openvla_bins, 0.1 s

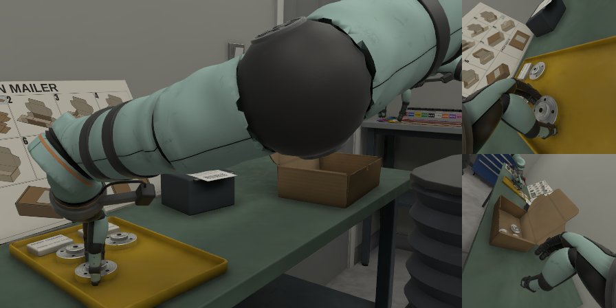R 442 -106 1204, -20 97 11, -93 -15 -32, 44, tips 13 11 105, 18 68 105, 4 67 105. L -186 156 604, 0 98 18, 28 17 -95, 48, tips 12 -9 105, 18 -70 105, 3 -69 105. Base. Camera 276, 0 -98 -18

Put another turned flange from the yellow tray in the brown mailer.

128 128 128 128 128 128 139 128 128 128 128 128 128 128 128 128 128 127 127 128 128 128 107 128 128 128 128 128 128 128 128 128 128 128 128
